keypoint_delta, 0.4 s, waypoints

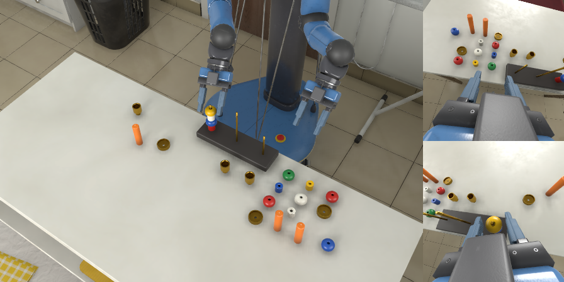R -50 1099 1001, -21 71 -68, -96 0 29, 51. L 229 1068 899, -40 71 -58, -82 0 57, 54. Camera 1217, -3 78 62, 100 4 0

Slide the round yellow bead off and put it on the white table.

R500500500495500502505500499 L500500500500500500500500500
